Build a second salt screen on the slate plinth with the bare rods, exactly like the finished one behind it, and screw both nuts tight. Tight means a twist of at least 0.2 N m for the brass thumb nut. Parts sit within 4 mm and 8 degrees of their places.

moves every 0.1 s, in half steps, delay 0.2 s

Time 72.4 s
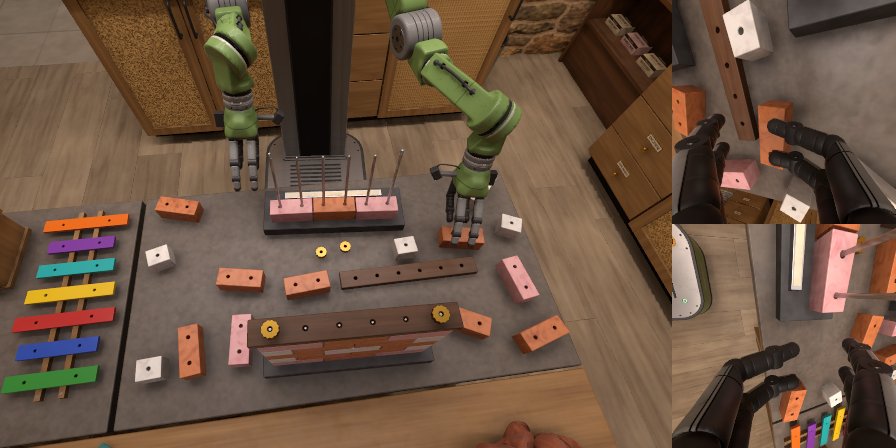C562 R453667381499595468510468406049t519509636i518573647m482574646r482509633e438629473 L576679355497594466505534594048t519490635i518426647m482426647r482491633e549627448

hold
Li500501499m500501499r500505504
Li500503500m500503500r500503502
Li500504500m500504500
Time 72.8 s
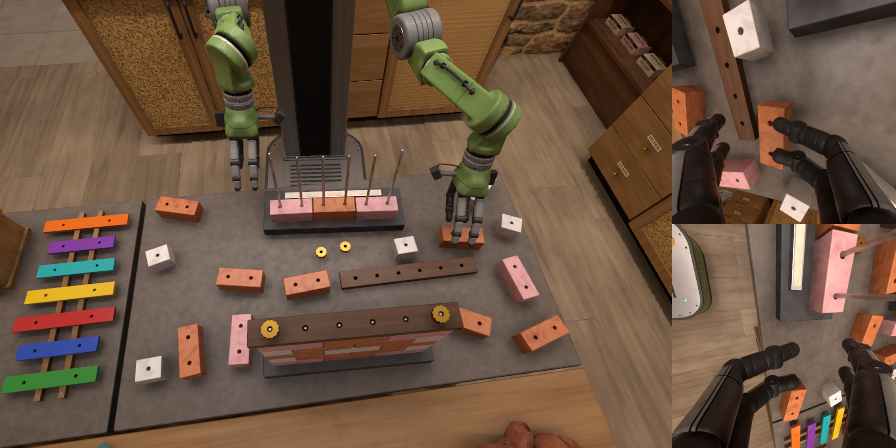C562 R453667381498595468510468406049t519509636i518573647m482574646r482509633e438629473 L576679355497594466505534594054t519497641i518427646m482427646r482496637e549627447

Lr500501501
Lm500501500
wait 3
L495498504
L492502507
L494524508
L498544504
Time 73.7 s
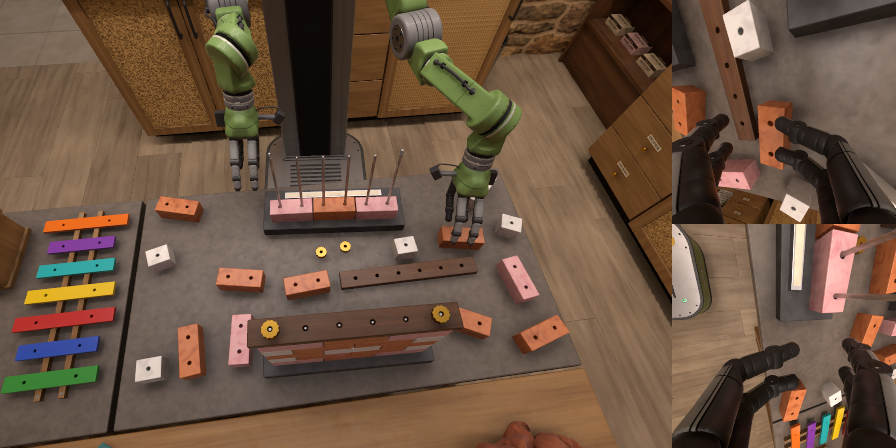C562 R454667381498595468510468406049t519509636i518573647m482574646r482509633e438629473 L575679355497594466505534594051t519497641i518431646m482431646r482498639e549627448

L499546502
L497536501
L496526503
L498516504
